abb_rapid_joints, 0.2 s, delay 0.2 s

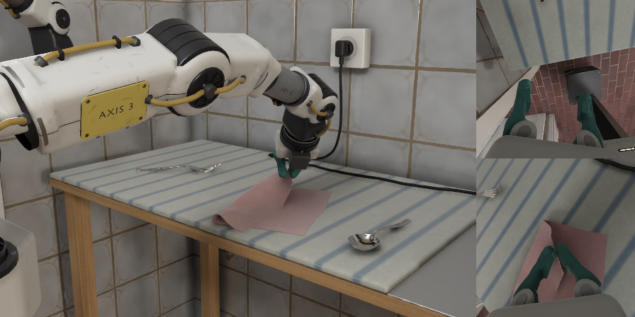R joints 11 72 29 41 7 49 -57, 703 -88 52, 36 50 -79, 74 -66 -8, 2. L joints 12 19 -6 102 7 54 -46, 470 285 139, 9 -4 -99, -43 -90 0, 72. Torso joints 622. Camera -87 -669 320, 72 65 -24, 67 -75 -1
T_ROB_R: MoveAbsJ [11.0,72.0,28.7,40.9,7.3,48.9,-56.9], vmax, fine, tool0;
T_ROB_R: g_MoveTo 1.7;
T_ROB_L: MoveAbsJ [11.6,18.7,-5.5,102.4,6.8,54.5,-46.2], vmax, fine, tool0;
T_ROB_L: g_MoveTo 72.0;
Set_torso [621.5];

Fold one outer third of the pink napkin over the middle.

T_ROB_R: g_MoveTo 1.9;
